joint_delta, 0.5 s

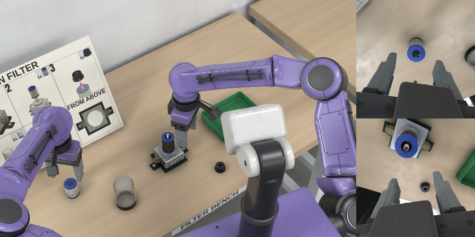R joints 129 17 51 89 -26 -84 31, 518 -70 132, 0 0 -100, 71 -71 0, 56. L joints 125 43 47 91 -39 -88 26, 551 266 97, 0 0 -100, -57 -82 0, 62. Torso joints 655. Base. Camera -369 321 1300, 61 -25 -75, -40 -92 -2

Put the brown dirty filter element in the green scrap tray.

R426412524363508480443500 L501500500501500500501500
